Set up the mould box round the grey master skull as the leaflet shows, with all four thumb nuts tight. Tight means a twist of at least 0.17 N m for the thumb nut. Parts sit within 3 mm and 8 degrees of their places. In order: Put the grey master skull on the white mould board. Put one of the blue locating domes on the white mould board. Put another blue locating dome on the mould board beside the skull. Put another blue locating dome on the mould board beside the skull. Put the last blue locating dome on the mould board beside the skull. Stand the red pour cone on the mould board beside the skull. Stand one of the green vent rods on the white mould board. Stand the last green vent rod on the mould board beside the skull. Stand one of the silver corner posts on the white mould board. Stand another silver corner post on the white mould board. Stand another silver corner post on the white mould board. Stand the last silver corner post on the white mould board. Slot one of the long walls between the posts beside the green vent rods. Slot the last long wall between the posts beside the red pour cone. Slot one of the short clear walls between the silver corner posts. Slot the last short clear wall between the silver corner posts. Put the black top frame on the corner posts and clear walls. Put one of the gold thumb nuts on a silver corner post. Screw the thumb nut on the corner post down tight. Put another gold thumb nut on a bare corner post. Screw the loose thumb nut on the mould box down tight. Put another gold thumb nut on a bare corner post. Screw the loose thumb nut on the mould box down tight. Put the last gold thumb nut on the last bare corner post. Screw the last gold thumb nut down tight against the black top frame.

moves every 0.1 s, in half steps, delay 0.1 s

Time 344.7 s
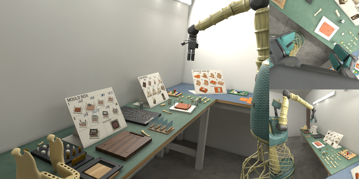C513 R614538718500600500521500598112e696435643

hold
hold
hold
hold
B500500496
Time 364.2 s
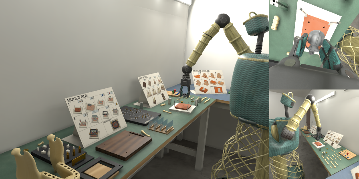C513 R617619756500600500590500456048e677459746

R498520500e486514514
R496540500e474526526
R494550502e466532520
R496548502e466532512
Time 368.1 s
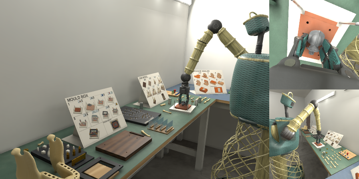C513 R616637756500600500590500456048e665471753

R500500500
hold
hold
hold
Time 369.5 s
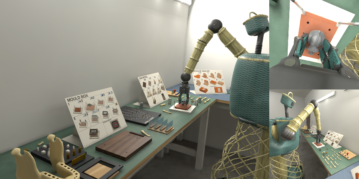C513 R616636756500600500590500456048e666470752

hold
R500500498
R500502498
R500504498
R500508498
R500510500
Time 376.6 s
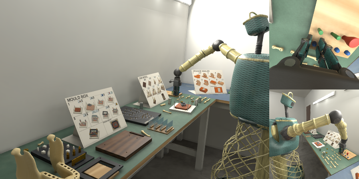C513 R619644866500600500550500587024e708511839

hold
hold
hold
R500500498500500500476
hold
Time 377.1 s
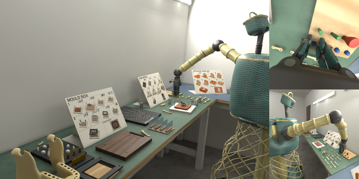C513 R619644866500600500550500587024e708511839

hold
hold
R500496500
R500484500
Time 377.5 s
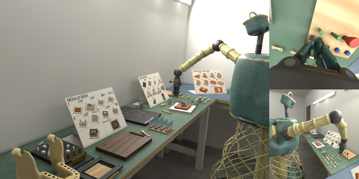C513 R619644866500600500550500587010e708511839

R500470500
R500452498
R500440498
R500424496e526462492
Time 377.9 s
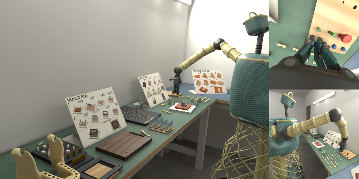C513 R619637866500600500550500587010e709507838

R500416488e528458488
R498422464500494500500e522452482
R496438438500488500500e516454478
R493456414500482498500e508456476
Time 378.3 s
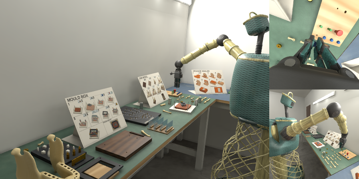C513 R619619859499600500546500589010e716495834

R493472400500478498500e500462474
R495486396500476500500e494468476
R495494394498474500500e490476478
R493498392498472500500e484480478
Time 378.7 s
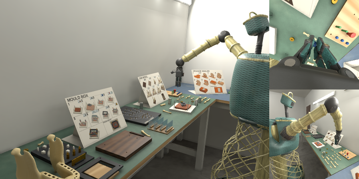C513 R617615837500600501529500596010e715487828

R493500392500470500500e482482476
R495500392498470500500e480484476
R495500392498470498500e476484476
R495500394498472500500e472486476
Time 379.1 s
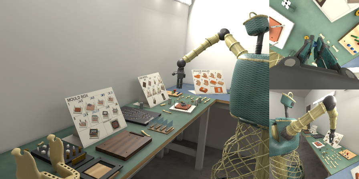C513 R616615816500600500510500600010e711484823

R493500394498472500500e470486474
R493500394500472500500e468488472
R495500396500474500500
R495502402498478500500
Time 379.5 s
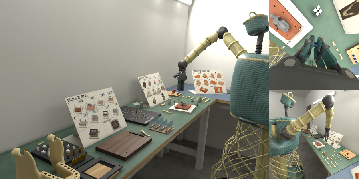C513 R615615793500600501488499599010e704480817

R495506410498480500500
R496518424498484500500e462502474
R496528438498488500500e462510480
R498542464500494500500e462518488
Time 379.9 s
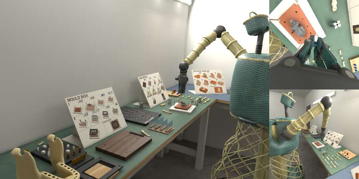C513 R614618773500600500474500596010e694479808

R500554484e464524494
R500554496e468524496
R500548500
R500538500
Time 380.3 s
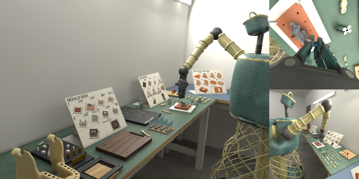C513 R614629771500600500473500596010e688483808

R500532498
R502526500
R500518500
R500508500
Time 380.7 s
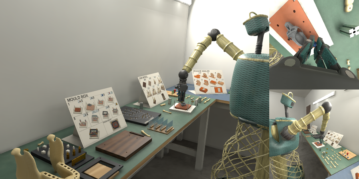C513 R614635771500600500473500596010e683486806

hold
hold
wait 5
R502502498
R502506498
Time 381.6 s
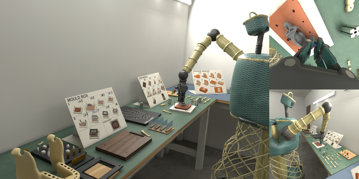C513 R614636771500600500473500596010e682487806

R500510498
R500510500
R500510500
R500510500
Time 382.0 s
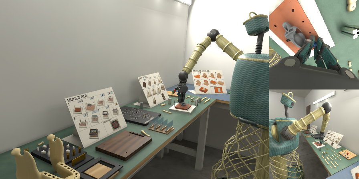C513 R614638771500600500473500596010e681487806

R500510500
R500510500
R500510500
R500506500
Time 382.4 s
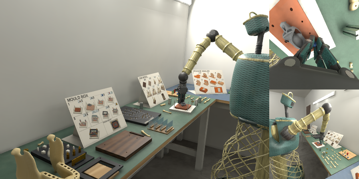C513 R614640771500600500473500596010e680488805

hold
hold
R500500498500500500514
R500500498500498500511
hold
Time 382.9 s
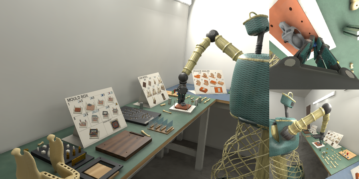C513 R614641771500600500473500596012e679489805

hold
R500498500
R500480500e516494510
R500458500
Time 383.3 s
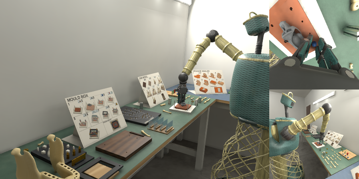C513 R614640771500600500472500596021e681488806

R502434500
R500420502500502500500
R502422522500504500500e558470522
R504436548500508500500
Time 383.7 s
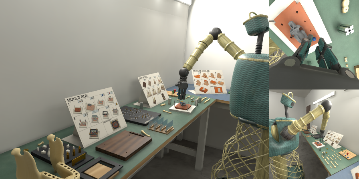C513 R614625772500600501473499596021e691481808

R506460580498514500500
R509482600498518498500
R509494604500522498500e546514542
R509498608502524500500e542514538
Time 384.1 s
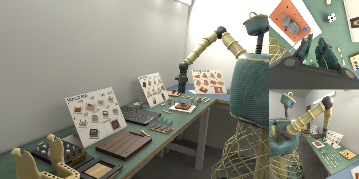C513 R616618787500600499482500598021e700480815

R511500608502526500500e538514534
R511500606500526500500
R509500606500526500500
R509500608502528500500e528516526
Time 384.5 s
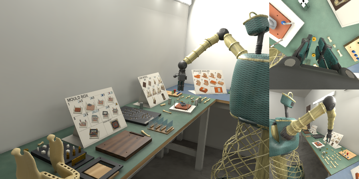C513 R618618813500600499503501600021e711485825

R509500608502528500500e526518526
R511500606502526500500e522518524
R509498604502526500500e520520522
R509500602502526500500e516522522
